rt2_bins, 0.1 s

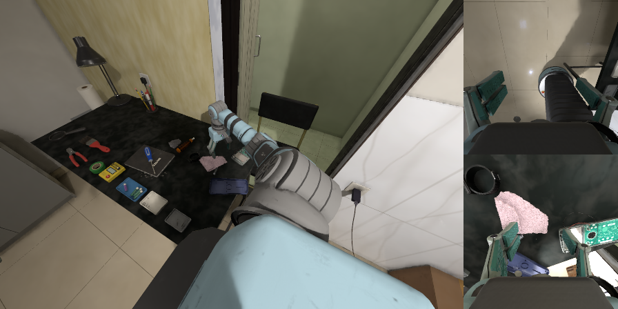R 380 -513 77, 1 0 -100, -45 -89 0, 80. L 553 212 229, 0 0 -100, 0 -100 0, 120. Camera 60 -67 668, 33 -57 -75, -87 -50 0

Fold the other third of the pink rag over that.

0 128 128 126 130 129 126 148 128 128 128 128 128 128 0
